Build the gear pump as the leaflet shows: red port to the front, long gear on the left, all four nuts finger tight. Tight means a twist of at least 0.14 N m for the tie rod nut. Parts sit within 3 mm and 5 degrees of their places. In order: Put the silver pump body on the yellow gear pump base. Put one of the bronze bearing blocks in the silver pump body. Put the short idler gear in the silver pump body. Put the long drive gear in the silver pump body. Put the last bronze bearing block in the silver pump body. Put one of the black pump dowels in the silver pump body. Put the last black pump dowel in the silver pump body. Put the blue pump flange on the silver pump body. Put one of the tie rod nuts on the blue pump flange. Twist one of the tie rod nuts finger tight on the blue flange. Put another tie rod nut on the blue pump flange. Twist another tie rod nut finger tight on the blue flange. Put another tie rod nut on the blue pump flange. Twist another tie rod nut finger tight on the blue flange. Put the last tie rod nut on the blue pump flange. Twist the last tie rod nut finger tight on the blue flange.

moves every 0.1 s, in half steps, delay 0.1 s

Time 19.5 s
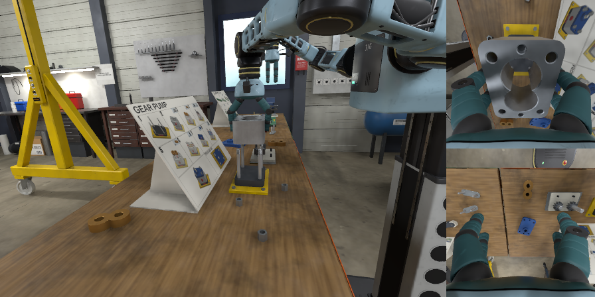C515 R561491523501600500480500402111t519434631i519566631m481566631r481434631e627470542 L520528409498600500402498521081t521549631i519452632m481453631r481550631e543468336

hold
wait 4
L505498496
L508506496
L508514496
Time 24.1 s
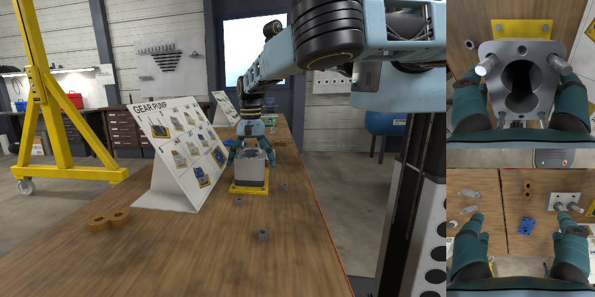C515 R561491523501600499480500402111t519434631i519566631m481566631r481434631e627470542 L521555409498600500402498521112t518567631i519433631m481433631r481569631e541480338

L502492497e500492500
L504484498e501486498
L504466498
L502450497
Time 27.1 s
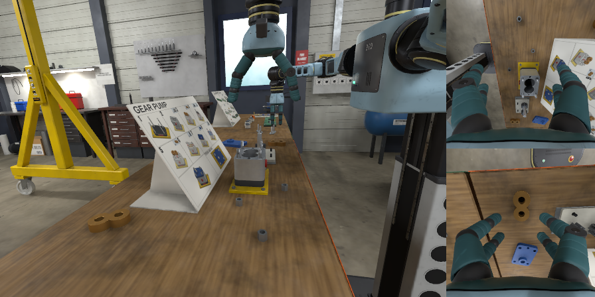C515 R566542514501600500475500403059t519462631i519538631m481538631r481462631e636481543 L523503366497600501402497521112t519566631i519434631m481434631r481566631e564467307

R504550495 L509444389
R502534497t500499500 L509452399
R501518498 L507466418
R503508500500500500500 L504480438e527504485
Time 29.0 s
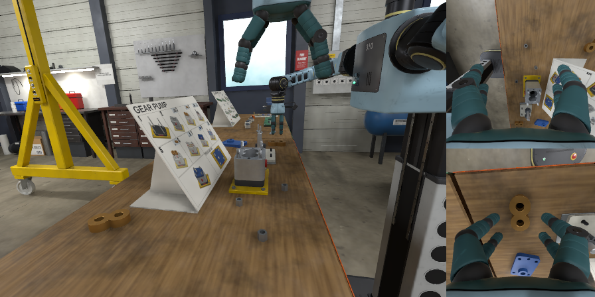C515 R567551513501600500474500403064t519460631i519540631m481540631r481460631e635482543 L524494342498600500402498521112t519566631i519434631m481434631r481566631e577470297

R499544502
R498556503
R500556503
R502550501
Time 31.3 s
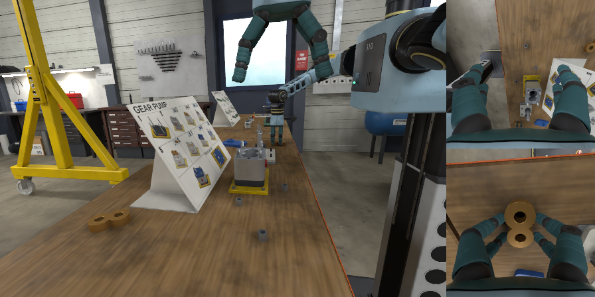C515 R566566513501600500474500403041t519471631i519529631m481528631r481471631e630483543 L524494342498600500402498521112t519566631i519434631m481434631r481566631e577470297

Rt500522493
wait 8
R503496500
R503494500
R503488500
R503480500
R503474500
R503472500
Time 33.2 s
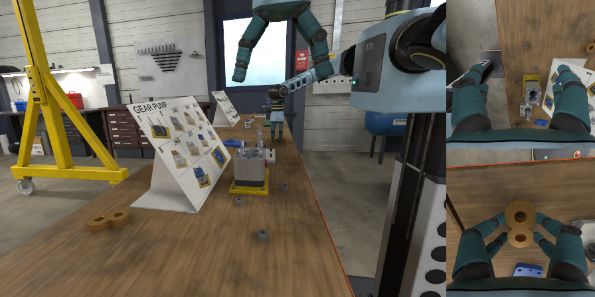C515 R566561513501600500474500403040t518472630i519528631m481528631r481471631e632483543 L524494342498600500402498521112t519566631i519434631m481434631r481566631e577470297

hold
R501480498
R500460500
R500426500
R500398497
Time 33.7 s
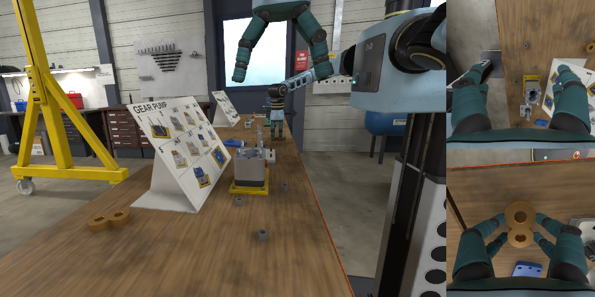C515 R566558513501600500474500403040t518472630i519528631m481528631r481471631e633483543 L524494342498600500402498521112t519566631i519434631m481434631r481566631e577470297

R493378480500498500500
R484376455500492500500
R471394425500472500500e432466501 Le499502502
R461420402501450498500e407456497
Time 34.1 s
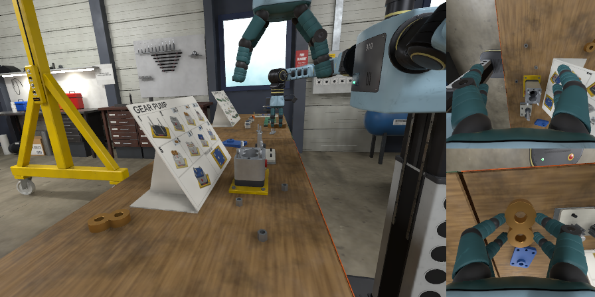C515 R565540511501600500475500403040t518472630i519528631m481528631r481471631e634481543 L525494342498600500402498521112t519566631i519434631m481434631r481566631e577470297

R453450386501438498500
R449474376500438500500
R448490370498440499500
R448496370497442500500
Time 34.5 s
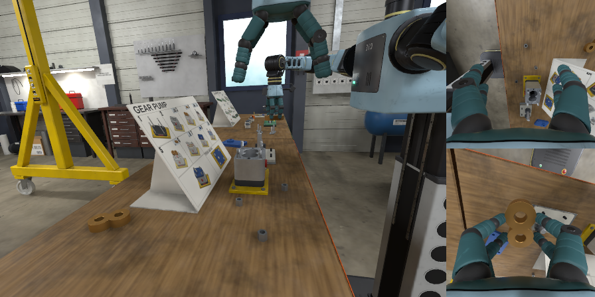C515 R557530494501600501505501400040t518472630i519528631m481528631r481471631e616474541 L524494342498600500402498521112t519566631i519434631m481434631r481566631e577470297

R449498368497442500500
R447498369499444502500e374476424
R444500369499444502500e380482413
R441502372499444502500e390486406
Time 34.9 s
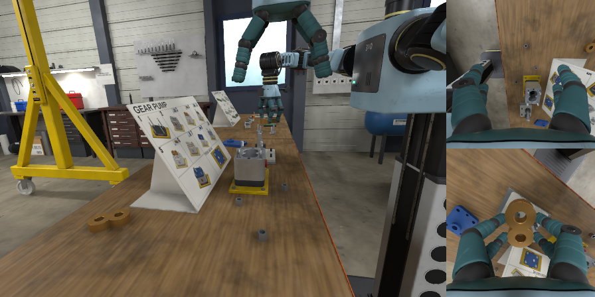C515 R548530473502600501538500407040t518472630i519528631m481528631r481471631e594469532 L524494342498600500402498521112t519566631i519434631m481434631r481566631e577470297

R443502374499442502500
R447500372496442502500
R451498370496442502500
R452498368498444503500
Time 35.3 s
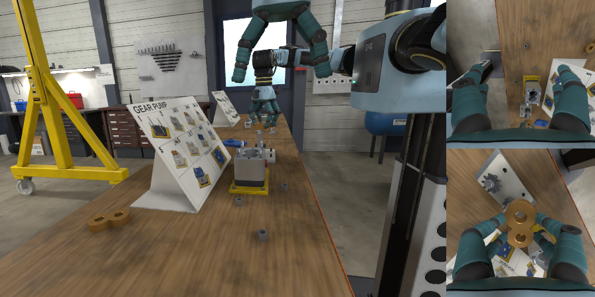C515 R538531452502600502566500425040t518472630i519528631m481528631r481471631e576468515 L524494342498600500402498521112t519566631i519434631m481434631r481566631e577471297

R451498370498448503500
R450498371498452503500
R452498375499454502500
R454500382499454502500
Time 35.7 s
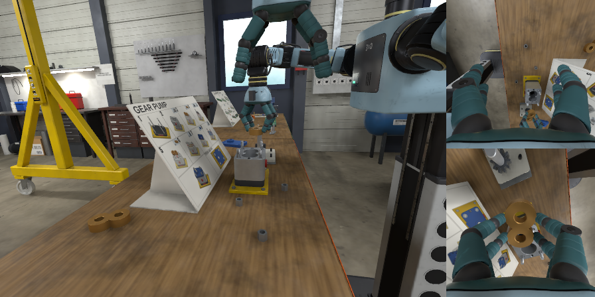C515 R529531430502600501586499448040t518472630i519528631m481528631r481471631e565469495 L524494342498600500402498521112t519566631i519434631m481434631r481566631e577471297

R464506402498454503500
R474514425498458503500
R487524455498470503500
R494532478
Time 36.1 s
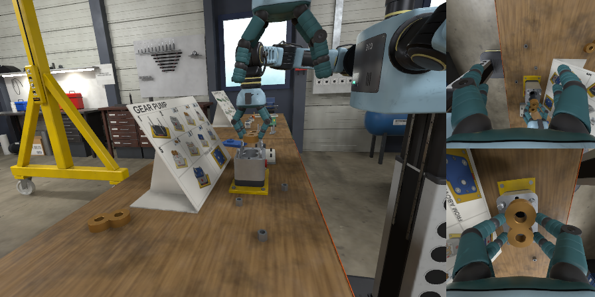C515 R521533412502600502596499472040t518472630i519528631m481528631r481471631e562473476 L524494342498600500402498521112t519566631i519434631m481434631r481566631e577470297

R500532493
R502528501
R503516502
hold
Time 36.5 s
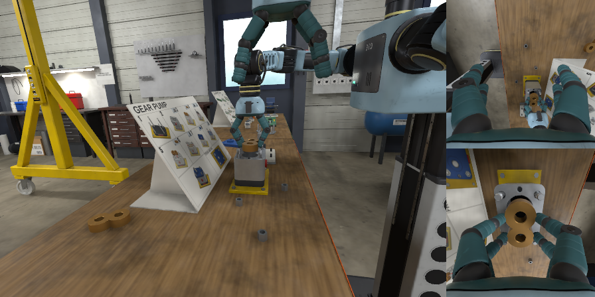C515 R520538409501600501598499479040t518472630i519528631m481528631r481471631e561476473 L524494342498600500402498521112t519566631i519434631m481434631r481566631e577470297

hold
hold
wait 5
R505496504
hold
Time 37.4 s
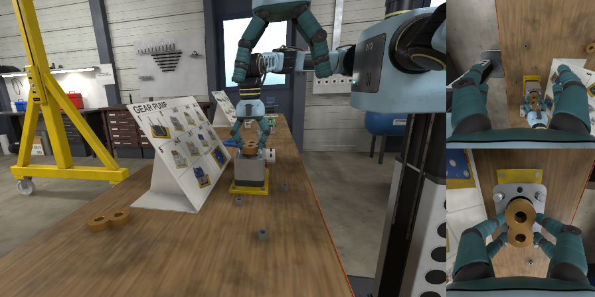C515 R520540409501600501598499479040t518472630i519528631m481528631r481471631e561476473 L524494342498600500402498521112t519566631i519434631m481434631r481566631e577470297

hold
hold
hold
R502504504
R500510503
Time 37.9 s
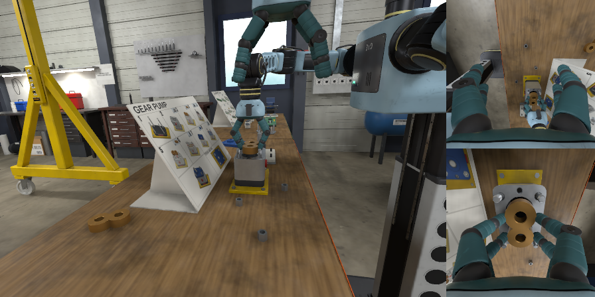C515 R520540409501600501598499479040t518472630i519528631m481528631r481471631e561476473 L524494342498600500402498521112t519566631i519434631m481434631r481566631e577470297

R500516503
R502516501
R503512502
Rt500520494i500468487
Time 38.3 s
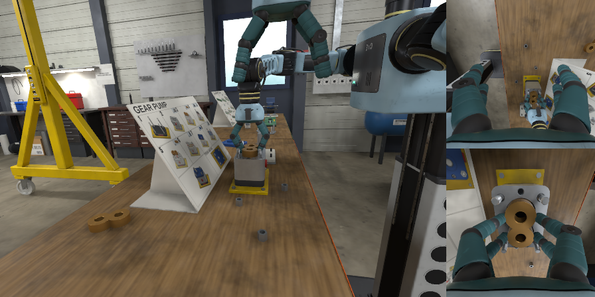C515 R520543410501600501598499479040t518472630i519528631m481528631r481471631e561478473 L524494342498600500402498521112t519566631i519434631m481434631r481566631e577470297

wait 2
R503500502t500510498i500483496m500483496r500517496
Rt501500500i500501500m500501500r500501500
Rt500498500i500502500m500502500r500498500
Rt500496500i500504500m500504500r500496500
Rt500493500i500507500m500507500r500492500
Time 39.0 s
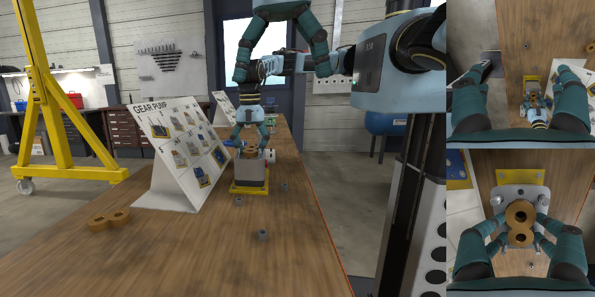C515 R520543410501600501598500479044t519470631i519531631m481531631r481470631e561478473 L524494342498600500402498521112t519566631i519434631m481434631r481566631e577470297

Rr500492500
Ri500506500m500506500r500492500
Rm500504500r500494500
Ri500503500m500503500r500495500
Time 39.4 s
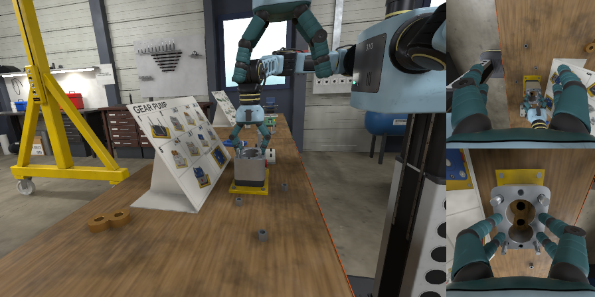C515 R520543410501600501598500479056t519464631i519536631m481536631r481464631e561478473 L524494342498600500402498521112t519566631i519434631m481434631r481566631e577470297

Ri500501500
R504496501i500499500r500498500
R503490502i500499500r500501500
R503476502m500499500r500503500
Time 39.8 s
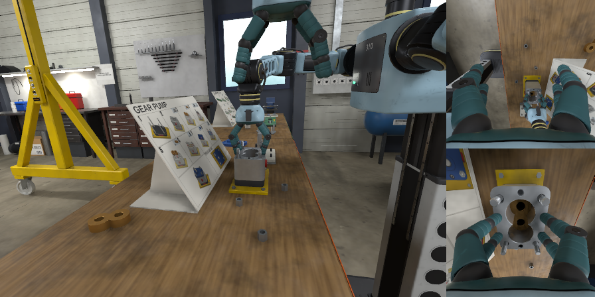C515 R520543410501600501598499479058t519463631i519538631m481539631r481460631e561478473 L524494342498600500402498521112t519566631i519434631m481434631r481566631e577470297

R502460504
R504448505r500503500
R504442505m500499500
R502446504
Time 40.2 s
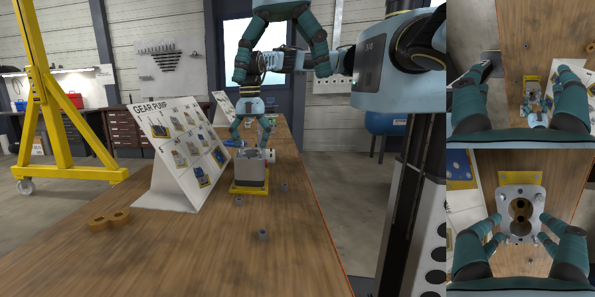C515 R520537410501600501598500479058t519463631i519537631m481538631r481462631e561476474 L524494342498600500402498521112t519566631i519434631m481434631r481566631e577470297

R503458502
R503474502
hold
hold
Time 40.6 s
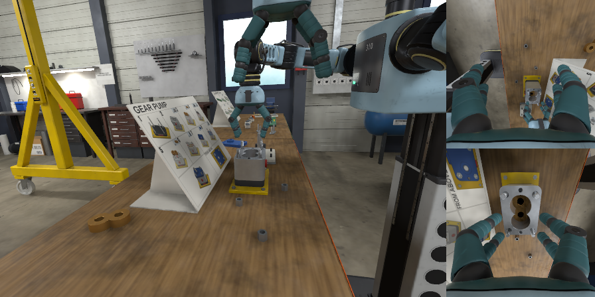C515 R520530410501600501598500479058t519463631i519537631m481538631r481463631e562472474 L524494342498600500402498521112t519566631i519434631m481434631r481566631e577470297

hold
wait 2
R506500515499502502500t500512500i500488500m500488500r500512500
R510502533499504502500
R519506567500508500500t500512500i500488500m500488500r500512500
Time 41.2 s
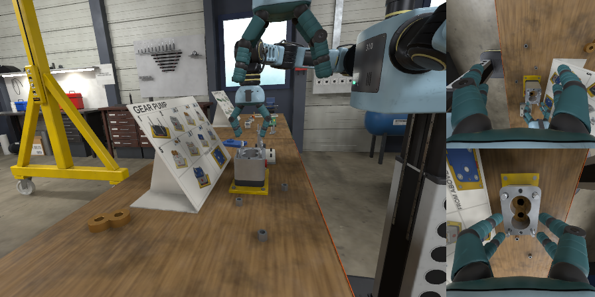C515 R520530411500600501598500478048t519468631i519533631m481533631r481467631e562472475 L524494342498600500402498521112t519566631i519434631m481434631r481566631e577470297

R527510596500512500500t500503500i500494499m500494499r500506499
R536510618500516500500t500510498i500484496m500484496r500516496
R540508629500518500500t500503500i500494499m500494499r500506499
R539510630501518498500t500510497i500486496m500486496r500514496
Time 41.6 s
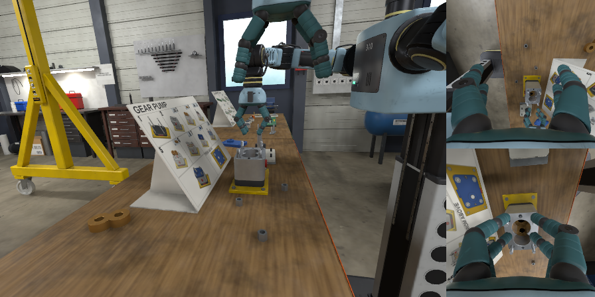C515 R524532427499600500596501471025t519479630i519520630m481520630r481480630e564471490 L524494342498600500402498521112t519566631i519434631m481434631r481566631e577470297

R537514629500518497500t500496501i500506502m500505502r500494502
R536518628501518496500e555502602
R536518628501518496500e563500599
R537518629502516497500
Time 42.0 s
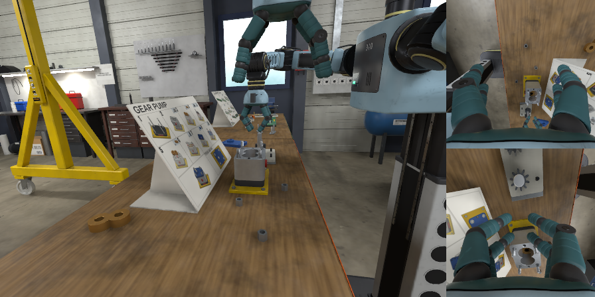C515 R530534448500600500592500462027t519478631i519521630m481520631r481479630e572471509 L524494342498600500402498521112t519566631i519434631m481434631r481566631e577471297

R540518626501514498500
R535518615501512498500
R528518595501512498500
R519520567501512498500
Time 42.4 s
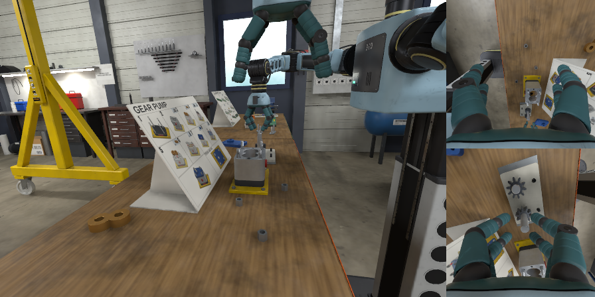C515 R536537468500600500589500454031t519476631i519524631m481523631r481477631e584472525 L525494342498600500402498521112t519566631i519434631m481434631r481566631e577470297

R511522541501510498500
R504524521
R501524508
R500518503
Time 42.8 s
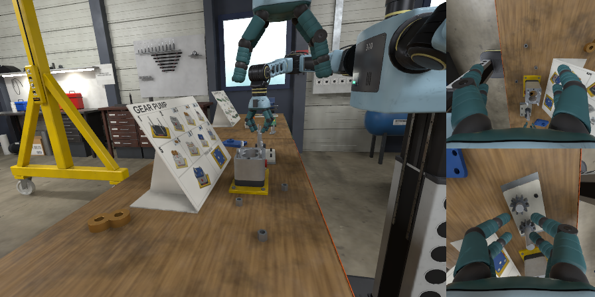C515 R538541475501600500586499450031t519476631i519524631m481523631r481477631e590474530 L524494342498600500402498521112t519566631i519434631m481434631r481566631e577470297

R502510501
hold
hold
hold
hold
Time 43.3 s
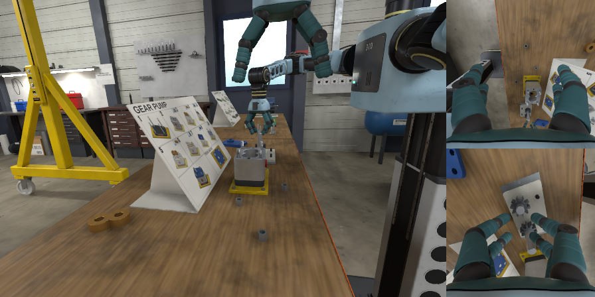C515 R538543475501600501586499450031t519476631i519524631m481523631r481477631e589475530 L524494342498600500402498521112t519566631i519434631m481434631r481566631e577470297

hold
R501500498
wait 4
R501514498
R500530497
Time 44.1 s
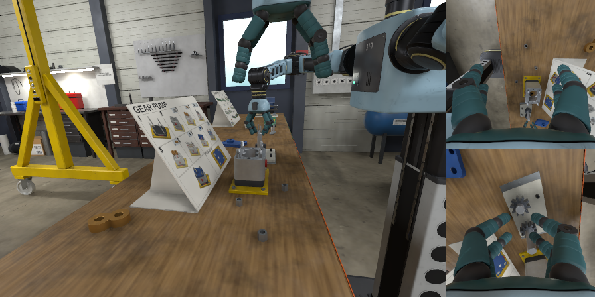C515 R537543475501600501586499450031t519476631i519524631m481523631r481477631e589475529 L524494342498600500402498521112t519566631i519434631m481434631r481566631e577470297

R500546497
R500552497
R501546498
R502534501
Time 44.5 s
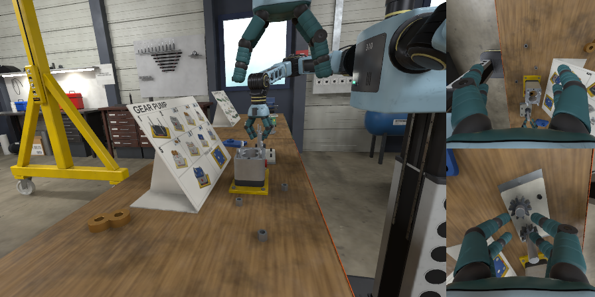C515 R537550475502600501586499450031t519476631i519524631m481523631r481477631e588478528 L524494342498600500402498521112t519566631i519434631m481434631r481566631e577470297

R502520501
hold
hold
hold
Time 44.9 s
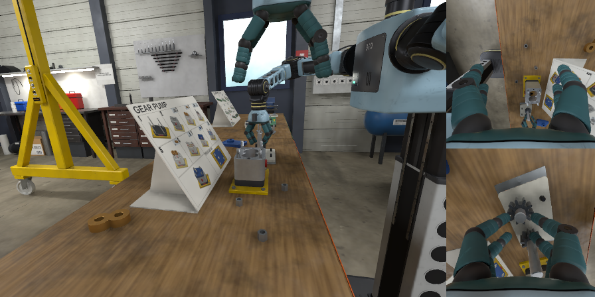C515 R537554475501600501586499450031t519476631i519524631m481523631r481477631e587480528 L524494342498600500402498521112t519566631i519434631m481434631r481566631e577470297

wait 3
R505498504t500505500i500495500m500495500r500505500
R505496504
R505496504i500495500m500495500r500505500
Rt500505500i500495500m500495500r500505500
Rt500504500i500495500m500495500r500505500
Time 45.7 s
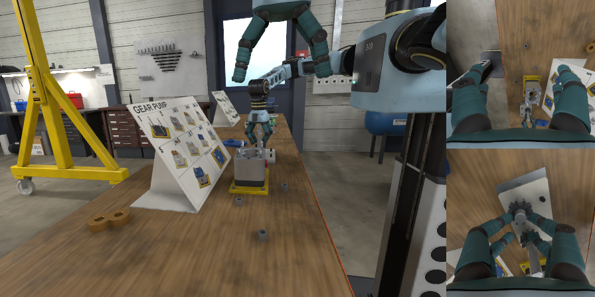C515 R537554475501600501586499450022t519481631i519520631m481519631r481481631e587480528 L524494342498600500402498521112t519566631i519434631m481434631r481566631e577470297

Rt500504500i500495500m500495500r500505500
Rt500505500i500495500m500495500r500505500
Rt500499500i500499500m500495500r500505500
Rt500499500m500495500r500505500
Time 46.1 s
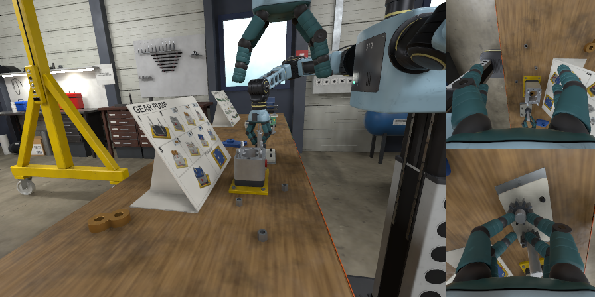C515 R537554475501600501586499450015t519484631i519516632m481514631r481486631e587480528 L524494342498600500402498521112t519566631i519434631m481434631r481566631e577470297

Ri500500499m500495500r500505500
Rm500495500r500505500
Rm500495500r500505500
Rt500501500i500498500m500499500r500501500
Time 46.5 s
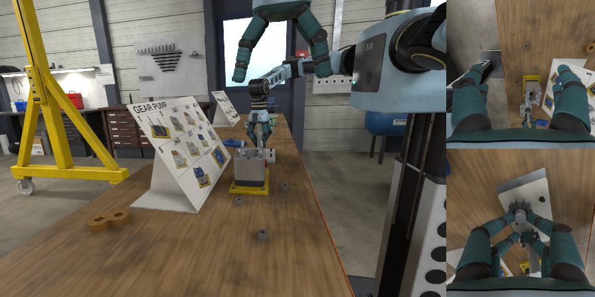C515 R537554475501600501586499450017t519483631i519516631m481508631r481491631e587480528 L524494342498600500402498521112t519566631i519434631m481434631r481566631e577470297

Rt500510497i500486495m500487494r500512494
Rt500518492i500473487m500476485r500524485
Rt500523488i500466480m500469477r500531478
R503494502
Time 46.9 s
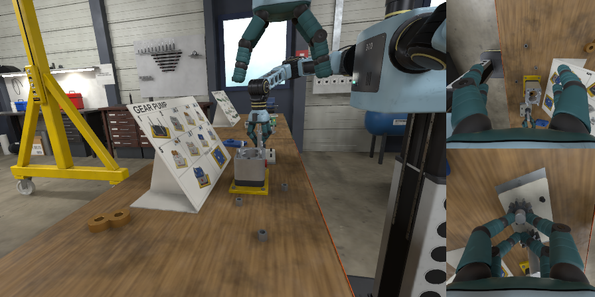C515 R537554475501600501586499450012t519486631i519514631m481505630r481494630e587480528 L524494342498600500402498521112t519566631i519434631m481434631r481566631e577470297

R503490502i500467480r500530479
R503482502500500503500
R502474501
R502470501
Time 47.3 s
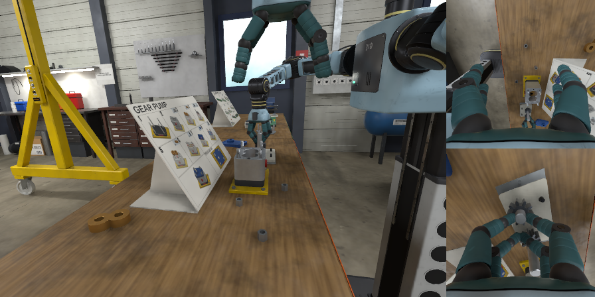C515 R537553475501600501586500450011t519487630i519514631m481504630r481495630e588479529 L524494342498600500402498521112t519566631i519434631m481434631r481566631e577470297

R500468500e496482495
R501478498 Le499496502
hold
hold
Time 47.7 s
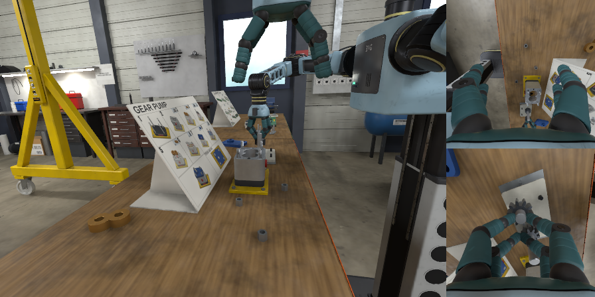C515 R537548475500600501586500449011t519487630i519514631m481504630r481495630e588477529 L524494342498600500402498521112t519566631i519434631m481434631r481566631e577471297

hold
hold
R503482500501500498500
R501462496
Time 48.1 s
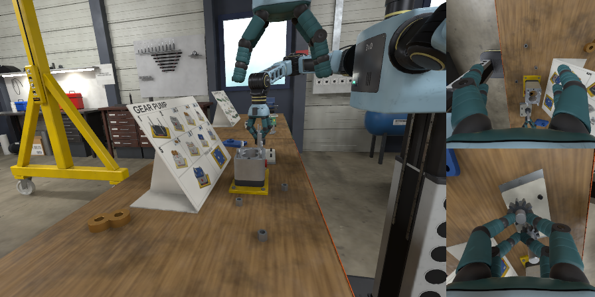C515 R537548475500600501586500449011t519487630i519514631m481504630r481495630e588476529 L524494342498600500402498521112t519566631i519434631m481434631r481566631e577470297

R498428489
R499404479
R492392458500498500500t500520490i500466479
R482394438500494500500
